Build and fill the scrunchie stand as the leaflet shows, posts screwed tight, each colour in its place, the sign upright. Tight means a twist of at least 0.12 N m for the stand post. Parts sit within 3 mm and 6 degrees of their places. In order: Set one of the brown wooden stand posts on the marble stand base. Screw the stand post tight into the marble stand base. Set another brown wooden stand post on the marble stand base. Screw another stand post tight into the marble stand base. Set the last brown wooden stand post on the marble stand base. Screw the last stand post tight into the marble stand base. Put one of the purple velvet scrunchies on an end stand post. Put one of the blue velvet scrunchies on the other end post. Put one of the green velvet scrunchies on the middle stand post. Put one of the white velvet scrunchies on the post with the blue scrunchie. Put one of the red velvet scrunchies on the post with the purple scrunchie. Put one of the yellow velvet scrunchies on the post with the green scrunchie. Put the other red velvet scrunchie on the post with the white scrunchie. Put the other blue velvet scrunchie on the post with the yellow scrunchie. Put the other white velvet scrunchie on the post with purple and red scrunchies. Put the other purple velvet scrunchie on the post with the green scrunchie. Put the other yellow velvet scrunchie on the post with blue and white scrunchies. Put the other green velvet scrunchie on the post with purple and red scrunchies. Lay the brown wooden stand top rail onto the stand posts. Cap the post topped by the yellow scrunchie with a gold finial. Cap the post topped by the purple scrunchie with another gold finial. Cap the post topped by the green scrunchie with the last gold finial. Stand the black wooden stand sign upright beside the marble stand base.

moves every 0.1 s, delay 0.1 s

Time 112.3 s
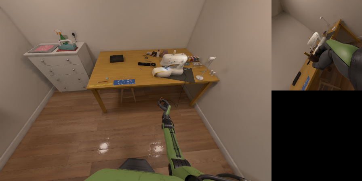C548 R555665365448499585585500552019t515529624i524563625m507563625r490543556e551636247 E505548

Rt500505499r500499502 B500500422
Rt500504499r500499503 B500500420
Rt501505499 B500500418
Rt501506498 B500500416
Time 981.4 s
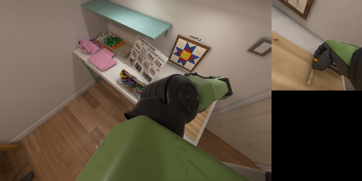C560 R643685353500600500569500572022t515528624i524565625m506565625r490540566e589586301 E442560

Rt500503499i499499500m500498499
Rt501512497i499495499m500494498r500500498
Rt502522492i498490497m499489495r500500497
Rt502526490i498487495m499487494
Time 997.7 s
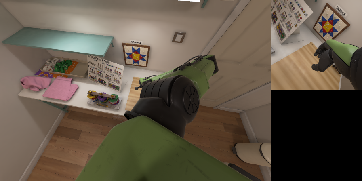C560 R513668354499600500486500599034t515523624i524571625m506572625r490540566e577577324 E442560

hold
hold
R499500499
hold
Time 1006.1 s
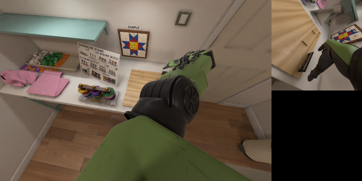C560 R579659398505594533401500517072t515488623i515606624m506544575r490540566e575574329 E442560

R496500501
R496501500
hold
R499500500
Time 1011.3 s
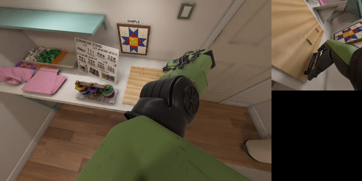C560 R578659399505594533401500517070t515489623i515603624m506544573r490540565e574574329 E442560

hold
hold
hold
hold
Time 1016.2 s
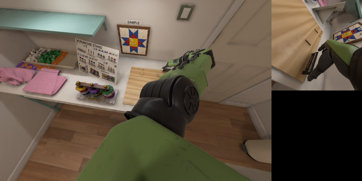C560 R578659399505594533401500517072t515488623i515605624m506544574r490540566e574573329 E442560

R499471499e499475501
R500472499e499476501
R500474499e500477501
R499476498e500478500
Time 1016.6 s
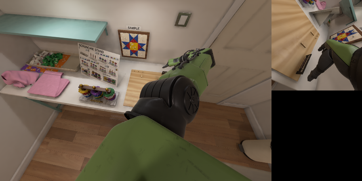C560 R578657399505595532401499516072t515488623i515605624m506544574r490540566e574573330 E442560

R499477498e500478500
R499478498e500478499
R499482498e501480498
R499489499
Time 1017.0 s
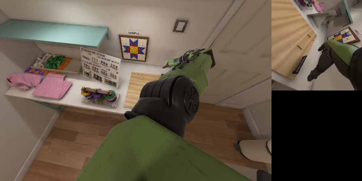C560 R578658399505594532401500516072t515488623i515605624m506544574r490540566e574573329 E442560

hold
hold
hold
hold
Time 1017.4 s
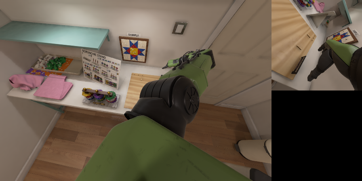C560 R578659399505594533401500517072t515488623i515605624m506544574r490540566e574573329 E442560

hold
Rm500500501
Ri503500500m500501512
R500500500i506501500m499509532
Ri507501500m499538547
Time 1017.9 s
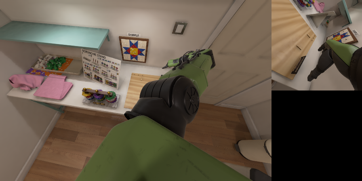C560 R578659399505594533401500517071t515488623i517604624m506543581r490540566e574573329 E442560

Ri506503499m500559538
Rm501547519
Rm501528502
Rm501512500
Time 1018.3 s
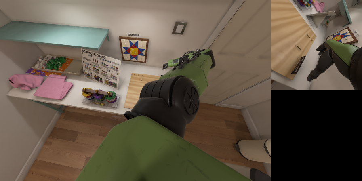C560 R578659399505594533401500517096t515488623i523602625m506598626r490540566e574573329 E442560

hold
hold
hold
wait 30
R500500499499501501500t500505502i500501500m500498500
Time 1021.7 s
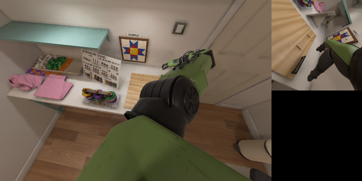C560 R578659399505594533401500517096t515488623i524602626m506607626r490540566e574573329 E442560

R500500499498503501500t500515502i500492500m500490500
R501501499497505502500t500516502i500490500m500488500
R501501499496507502500t500512500i500490499m500489499
R502502499495509503500i500491500m500489500
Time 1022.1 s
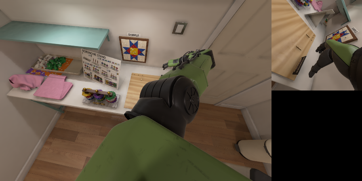C560 R579659398505596528403498524076t515503626i523592626m506595625r490540566e575574329 E442560

R502502499494511503500i500489500m500488500
R503503498493514504500t500501498i500488500m500488500
R504504498493515504500t500509500i500490500m500488500
R504505498494516504500t500511500i500488500m500488500
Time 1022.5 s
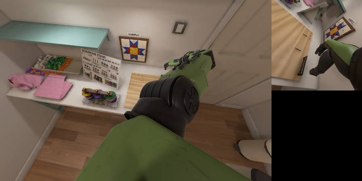C560 R580660397504598518409496542058t515507625i523579626m506581625r490540566e575574328 E442560

R504505499494516504500t500511500i500488500m500488500
R504505499495516504500t500510500i500494500m500489500
R505506499495516504500t500510500i500495500m500495500
R506507500496517504500t500511500m500496500
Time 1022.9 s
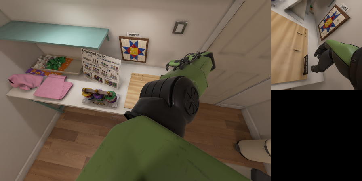C560 R581663397501600509422496563033t515520625i523569626m506568625r490540566e575576327 E442560

R506507500496517504500t500504499i500495499m500497499
R506507501497517504500t500502500i500499500m500498500
R506508501497517504500t500504499i500498499m500498499
R506508501498517504500t501511498i500495499m500496499r500501498
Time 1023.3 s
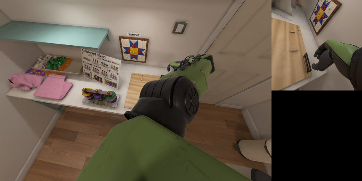C560 R584666397497600504441495580025t515526624i523565625m506565625r490540566e576578326 E442560

R506507501498516505500t500502500i500499500m500499500r499500500
R506507501499516505500i500502501m500502501r500500501
R506507501499516506500i500504501
R505507502499516507500
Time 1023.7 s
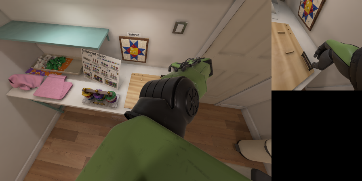C560 R586669397489599503462493592022t515528624i523565626m506566625r490540566e576582324 E442560

R504506502499516507500
R504506501499516507500
R503506501499516508500
R503506501499516508500
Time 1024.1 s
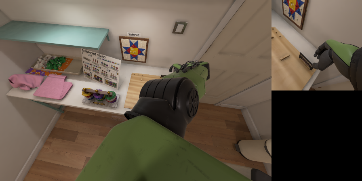C560 R587672398479598504486492599023t515528624i523566626m506566625r490540566e574586322 E442560

R503506500499515508500
R503505500500514508500
R502505500500512508500
R501504500499510507500
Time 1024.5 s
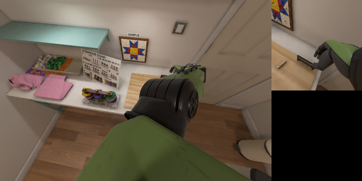C560 R588674399468594509507493600023t515528624i523566626m506566625r490540566e572590321 E442560

R501503500499508506500
R501502500500506504500
R500502500500504502500
R500501500500502501500
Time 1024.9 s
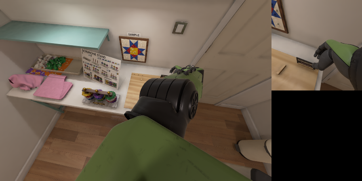C560 R588675399463592511517495598023t515528624i523566626m506566625r490540566e572592321 E442560

hold
hold
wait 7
R499500500
R498500500
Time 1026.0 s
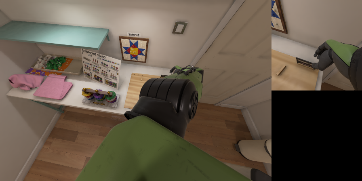C560 R588675399463592512517495598023t515528624i523566626m506566625r490540566e571592321 E442560

hold
hold
hold
R499502500
R499508500e500508500
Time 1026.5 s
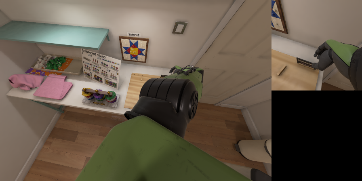C560 R588675399463592512517495598023t515528624i523566626m506566625r490540566e571592321 E442560

R500517500e500516500
R501522500e501522500
R501520501e501520500
R500513501e500513500
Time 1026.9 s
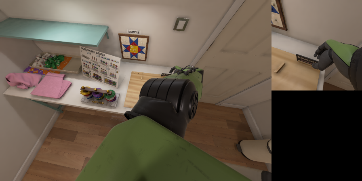C560 R588675399463592511517495598023t515528624i523566626m506566625r490540566e571592321 E442560

hold
hold
Rt500502500i500497500m500498500
Rt500505500i500494500m500495500
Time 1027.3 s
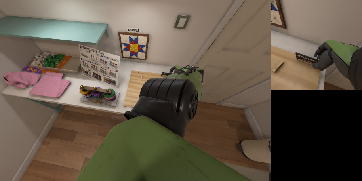C560 R588675399463592511517495598023t515528624i523566626m506566625r490540566e572592321 E442560

Rt500505500m500495500
Rt500505500i500494500m500495500
Rt500504500i500494500m500494500
Rt500504500i500494500
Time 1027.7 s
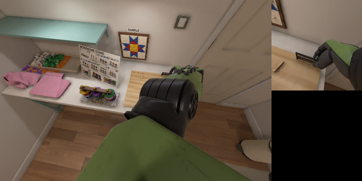C560 R588675399463592511517495598010t515534624i524558626m506560626r490540566e571592321 E442560

Rt500504500i500493500m500494500
Rt500504500i500494500m500494500
Rt499504500m500494500
Rt500502499i499496499m500499499
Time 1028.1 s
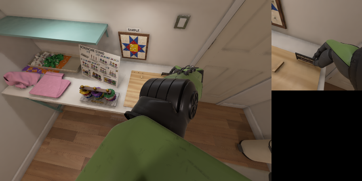C560 R588675399463592511517495598002t515537625i524553626m506553626r490540566e571592321 E442560

Rt501511496i498493497m500496497r500500498
Rt502519492i497490496m499493495r500500497
Rt502522491i497489495m499491495
Ri497488495r500500497
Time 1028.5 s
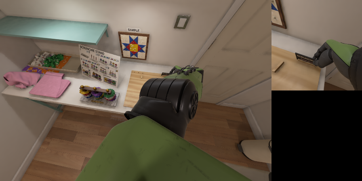C560 R588675399463592511517495598000t515538624i523552626m506553625r490540564e571592321 E442560

R500496499r500500497e500497500
R500490499e500490500
R500483500r500500497e500483500
R500481499e501481500
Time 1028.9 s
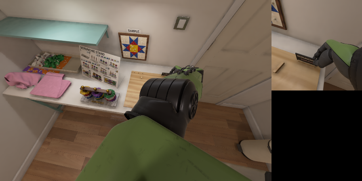C560 R588675399463592511517495598000t515539624i523552626m506553625r490540561e571592321 E442560

R499485499r500501497e500485500
hold
hold
Rr500501498
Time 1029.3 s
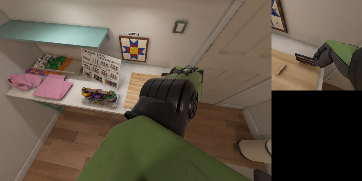C560 R588676399463592511517495598000t515539624i523552626m506553625r490541558e571592321 E442560

hold
hold
R500498500r499501499
R500493500e500494500
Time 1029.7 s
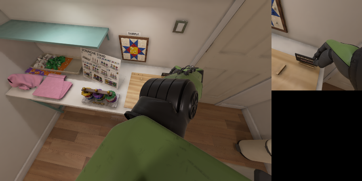C560 R588675399463592511517495598000t515539624i523552626m506553625r490542556e571592321 E442560

R500486500e500485500
R500478499e501478500
R499473499e502475501
R499471499e502473501
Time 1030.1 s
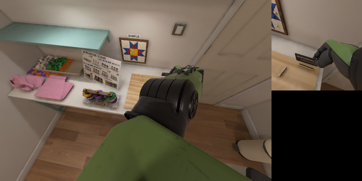C560 R588674399463592511517495598000t515539624i523552626m506553625r489543556e572591321 E442560

R499473499e501475501
R499478499e500478500
R499484498e498483499
hold
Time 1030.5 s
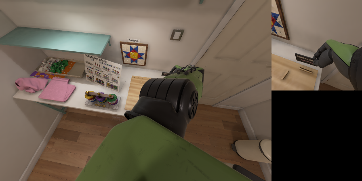C560 R588675399463592511517495598000t515539624i523552626m506553625r489543556e572591321 E442560

R500498499
hold
hold
hold
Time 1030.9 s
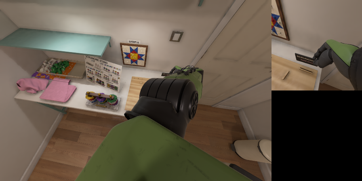C560 R588675399463592511517495598000t515539624i523552626m506553625r489543556e571592321 E442560

R496502501500501500500
R491505503499503500500
R485509505499505500500
R480512506499506500500
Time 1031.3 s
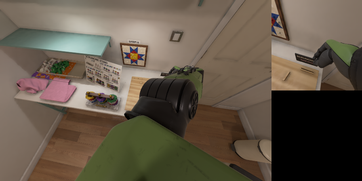C560 R585678400463592512521496598000t515539624i523552626m506553625r489543556e572591321 E442560

R472515506498508500500
R466516504498510500500
R463515500498511500500
R461512496499511500500
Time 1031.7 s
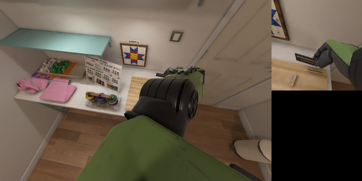C560 R571684402465592515534498594000t515539624i523552626m506553625r489543556e573591320 E442560

R460508493499511499500
R460504489499511499500
R462500484499511500500
R464496481500511500500
